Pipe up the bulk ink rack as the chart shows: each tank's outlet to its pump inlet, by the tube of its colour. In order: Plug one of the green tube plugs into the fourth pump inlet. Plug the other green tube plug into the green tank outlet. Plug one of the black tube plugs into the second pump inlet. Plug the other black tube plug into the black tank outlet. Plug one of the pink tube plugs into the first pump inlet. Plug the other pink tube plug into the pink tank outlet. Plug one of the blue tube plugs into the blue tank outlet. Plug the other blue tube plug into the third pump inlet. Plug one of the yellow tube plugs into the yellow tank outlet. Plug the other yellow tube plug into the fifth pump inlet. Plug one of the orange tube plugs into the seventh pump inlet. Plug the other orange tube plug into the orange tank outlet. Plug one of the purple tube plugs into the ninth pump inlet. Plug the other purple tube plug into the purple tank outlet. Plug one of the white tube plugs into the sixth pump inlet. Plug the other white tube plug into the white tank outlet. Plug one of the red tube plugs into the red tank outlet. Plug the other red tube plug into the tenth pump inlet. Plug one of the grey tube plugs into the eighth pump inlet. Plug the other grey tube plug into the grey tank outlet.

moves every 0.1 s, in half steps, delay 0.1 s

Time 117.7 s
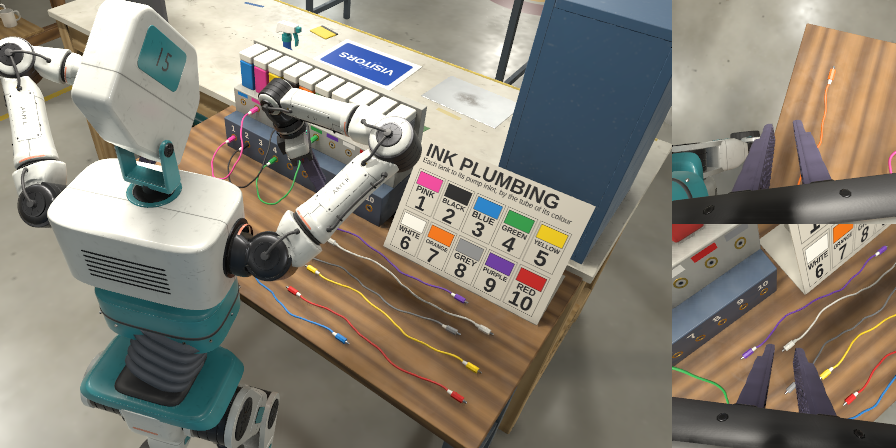C543 R500722518537593504510500400026e534655470 L390727528464593509524500597025e339649524

B500500440
B500500433
B500500431
B500500433
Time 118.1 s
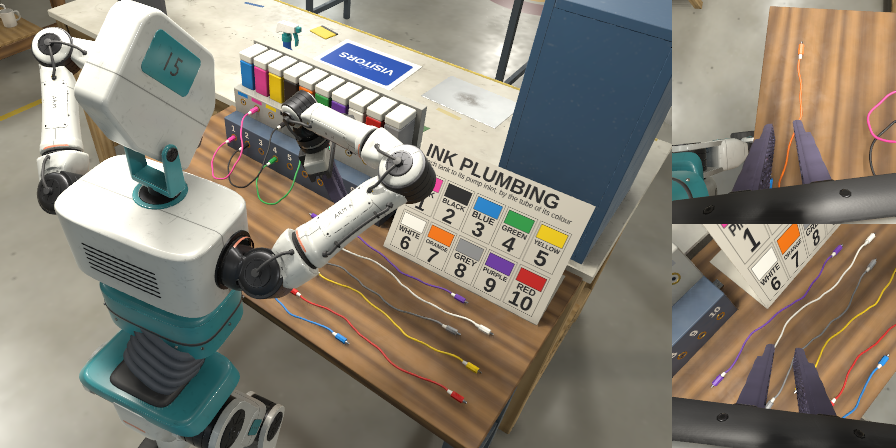C543 R514722500537593497491500400026e538655449 L407727532466593516542500591025e356649536

B500500439
B500500447
B500500459
B500500473
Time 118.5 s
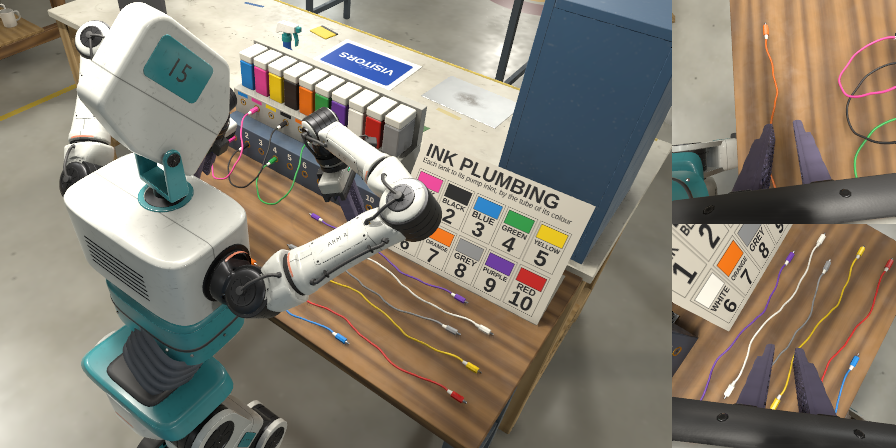C543 R523722482536593490473500404026e537655425 L424727532470593521558500582025e375649546

B499500488
R497500503 B491500489
L497500500 B477500476
R499498496 L499498496 B463501459
